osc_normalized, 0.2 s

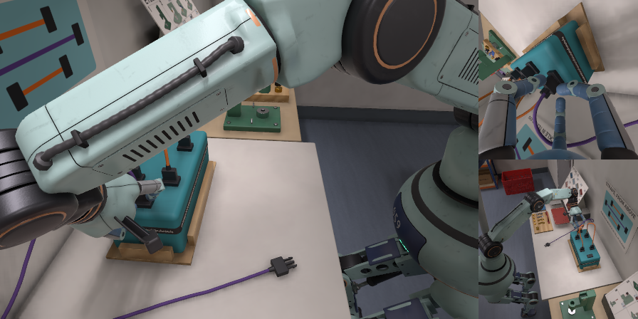R 576 140 152, 3 -66 -75, 89 36 -28, 28, tips 0 -30 146, 5 3 137, -23 19 146. Base. Camera 374 465 499, 6 -79 -61, -100 -7 0

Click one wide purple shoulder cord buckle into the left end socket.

[-0.090, 0.113, 0.054, 0.006, 0.058, 0.089, 0.32, 0.000, 0.011, 0.005, 0.044, 0.027, 0.020, 0.000, -0.009, 0.003, 0.000, 0.000, 0.000]
